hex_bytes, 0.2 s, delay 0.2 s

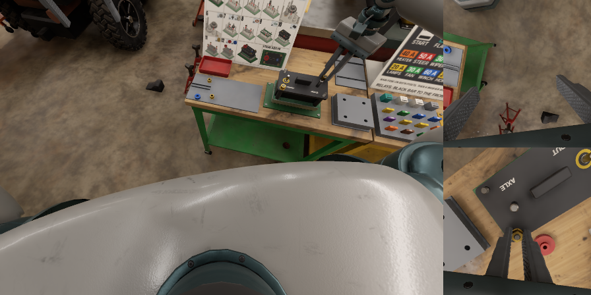R 410 440 470, 0 100 0, -56 0 83, 17. L -369 257 490, 0 100 0, -98 0 -18, 128. Head -10 69. Camera 551, 0 93 36, 100 0 0

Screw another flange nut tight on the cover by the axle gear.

800800800800800800FF7800800800800800800000800800
